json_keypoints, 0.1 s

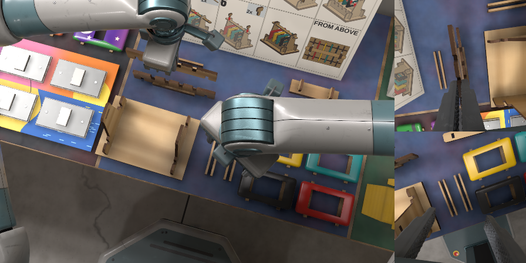R 424 -22 150, 1 0 -100, -48 -88 -1, 81. L 573 139 140, 1 0 -100, -100 1 -1, 5. Base. Camera 269 17 1001, 21 4 -98, 27 -96 2
{"right": {"points": [422.9, -22.1, 270.0, 447.9, 22.4, 150.3, 399.8, -66.0, 149.7]}, "left": {"points": [571.2, 139.5, 259.5, 560.1, 139.3, 139.4, 585.4, 139.0, 139.7]}, "base": [0.0, 0.0, 0.000]}

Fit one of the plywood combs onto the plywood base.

{"right": {"points": [417.5, -87.0, 244.2, 453.5, -52.3, 124.0, 381.0, -122.1, 124.3]}, "left": {"points": [522.6, 144.7, 303.4, 512.5, 144.5, 183.4, 532.5, 144.2, 183.4]}}
